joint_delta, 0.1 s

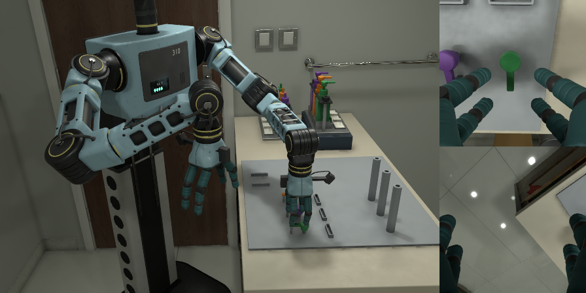R joints 55 45 -44 105 70 -114 -44, 471 -233 247, 0 0 -100, 0 100 0, 112, tips 19 -66 131, 19 66 131, -19 66 131, -19 -66 131. L joints 57 -1 -58 49 45 -89 169, 552 25 74, -1 0 -100, 62 -79 -1, 43, tips 19 29 131, 19 -30 131, -19 -30 131, -19 29 131. Torso joints 789. Base. Camera 980 -804 720, -58 69 -43, 78 63 -4

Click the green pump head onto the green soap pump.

L498504500505500500500500t500501500i500500500m500500500r500500500
